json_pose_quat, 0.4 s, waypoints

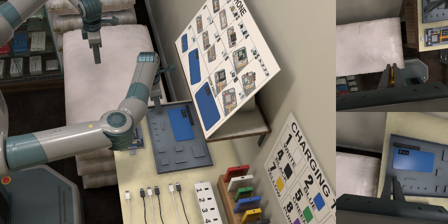R 694 83 20, 15 -11 -98, -3 -99 10, 7. L 474 293 142, 0 0 -100, 0 -100 0, 10. Base. Camera 474 -846 1219, 17 59 -79, 98 -21 5
{"right": {"position": [0.694, 0.083, 0.020], "rotation": [0.052, 0.996, -0.013, 0.078], "gripper": 0.007}, "left": {"position": [0.474, 0.293, 0.142], "rotation": [0.001, 1.000, 0.002, -0.001], "gripper": 0.010}, "base": [0.000, 0.000, 0.000]}

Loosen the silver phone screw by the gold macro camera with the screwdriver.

{"right": {"position": [0.688, 0.076, 0.037], "rotation": [0.053, 0.996, -0.012, 0.068], "gripper": 0.009}, "left": {"gripper": 0.000}}
